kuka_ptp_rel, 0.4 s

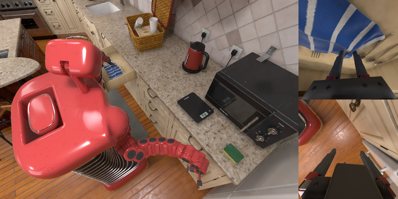R joints 83 11 -35 18 -60 -39 -109, 432 -529 708, 0 0 -100, 71 -71 0, 80. L joints 79 28 -5 1 19 -22 -40, 422 807 760, 42 24 -87, -56 83 -4, 30. Torso joints 551. Camera 119 -519 1811, 29 51 -81, 84 -54 -4

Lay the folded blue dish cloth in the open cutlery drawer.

L: PTP_REL {A1 -6.24, A2 0.32, A3 4.26, A4 -0.44, A5 1.87, A6 -0.14, A7 -2.70}
L: GRIP(21.4)
